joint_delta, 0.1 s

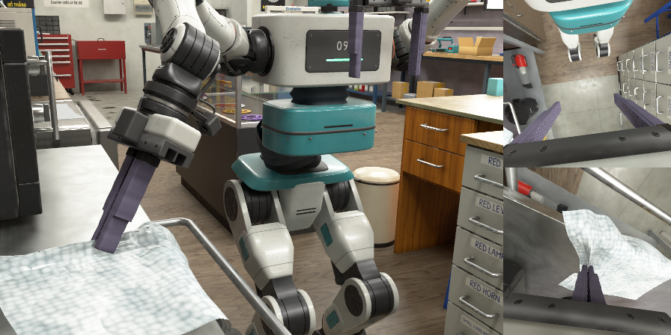R joints -57 140 18 57 -72 58 -102, 587 -616 838, 16 -49 -86, 95 31 0, 2. L joints 127 3 -90 80 126 -97 80, 369 -50 1014, 0 0 -100, 0 100 0, 128. Torso joints 213. Camera 1198 -683 1091, -89 38 -26, 39 92 1

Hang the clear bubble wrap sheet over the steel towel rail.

R510502502488510520497498 L500501500501500500500500
